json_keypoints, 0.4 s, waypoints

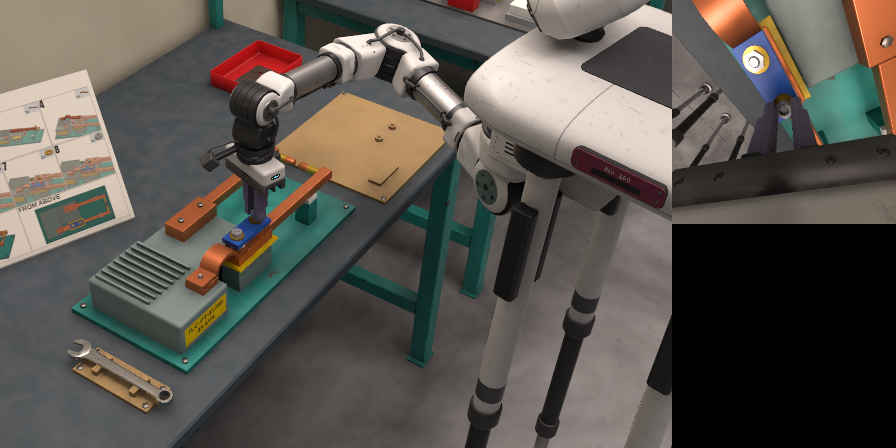R 582 276 994, 0 0 -100, 99 -10 0, 16. Base. Camera -383 1175 2044, 51 -59 -63, -73 -68 5
{"arm": {"points": [582.0, 275.8, 1114.0, 564.0, 278.1, 994.0, 600.0, 274.5, 994.0]}, "base": [0.0, 0.0, 0.000]}

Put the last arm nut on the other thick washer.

{"arm": {"points": [582.5, 275.3, 1114.0, 577.3, 284.4, 994.0, 587.4, 267.2, 994.0]}, "base": [0.1, 0.0, 0.000]}
